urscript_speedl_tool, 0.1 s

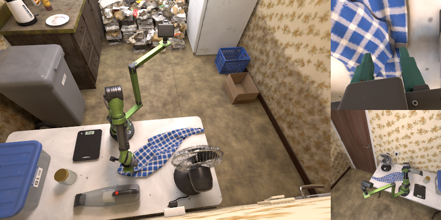R -174 1007 235, 0 100 0, 3 0 -100, 42. Camera 1819, 2 84 55, 100 -3 0

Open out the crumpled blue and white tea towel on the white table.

speedl(in_tool([0.003, 0.003, 0.006, 0.00, 0.00, 0.00]), a=5)
rq_move(142)
